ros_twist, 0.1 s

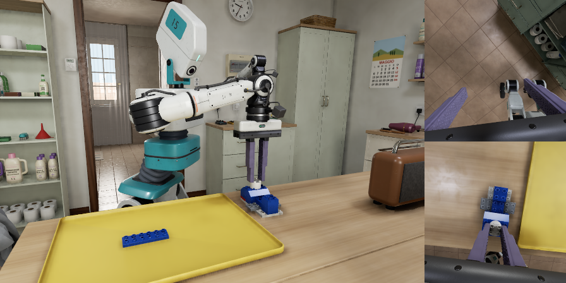R 465 -322 78, 1 0 -100, -78 -62 0, 25. L 367 301 217, 0 -1 -100, 15 -99 1, 128. Base. Camera 570 -1047 315, -31 93 -18, 95 31 1

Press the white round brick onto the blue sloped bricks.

right_twist: {linear: {x: -0.002, y: -0.005, z: -0.015}, angular: {x: 0.00, y: 0.00, z: 0.00}}
right_gripper: {position: 0.000}
left_twist: {linear: {x: 0.000, y: 0.000, z: 0.000}, angular: {x: 0.00, y: 0.00, z: 0.00}}
left_gripper: {position: 0.128}
cmd_vel: {linear: {x: 0.000, y: 0.000}, angular: {z: 0.00}}
